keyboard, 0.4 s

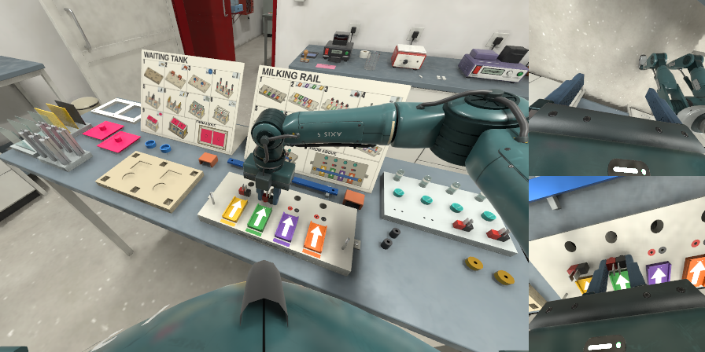R 10 424 340, 0 100 0, 93 0 -37, 31. L -472 268 106, 0 100 0, 98 0 -19, 110. Base. Head 0 45. Camera 474, 0 71 70, 100 0 0

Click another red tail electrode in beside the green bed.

R> f6 s1 x10
